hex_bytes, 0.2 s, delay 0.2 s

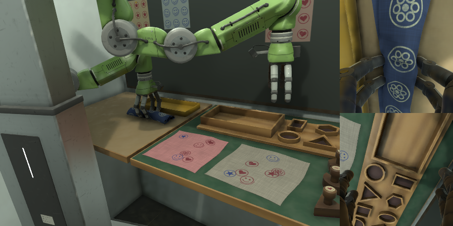R 319 250 769, 0 100 0, 28 0 96, 126, tips 18 -74 147, 18 74 147, -18 74 147, -18 -74 147. L -126 380 1026, 0 100 0, -62 0 -79, 43, tips 19 34 146, 18 -25 147, -18 -24 147, -18 35 146. Base. Camera 398, -4 35 93, 100 10 0

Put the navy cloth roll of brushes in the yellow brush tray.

8008008008008008000008008008008008008008008008008008008007FF7FF80D800800800CC0800800800800800800800800800800800800800800800
